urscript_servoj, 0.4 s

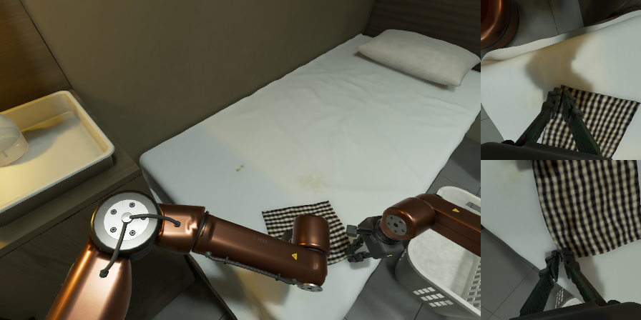R joints 105 87 -94 95 -77 64 -74, 685 -337 535, 5 10 -99, 98 21 7, 11. L joints 125 25 -96 99 94 -73 21, 640 -126 535, 6 6 -100, 98 20 7, 11. Torso joints 30. Camera 405 2 1293, 66 2 -75, 3 -100 0
servoj([1.8329, 1.5173, -1.6403, 1.6668, -1.3477, 1.1097, -1.2881]) # right
rq_move(234) # right
servoj([2.1778, 0.4359, -1.6703, 1.7300, 1.6349, -1.2657, 0.3711]) # left
rq_move(234) # left
set_torso([0.030])

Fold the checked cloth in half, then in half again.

servoj([1.8331, 1.5009, -1.6368, 1.6424, -1.3413, 1.1162, -1.2965]) # right
rq_move(244) # right
servoj([2.1730, 0.4402, -1.6680, 1.7156, 1.6361, -1.2654, 0.3521]) # left
rq_move(243) # left
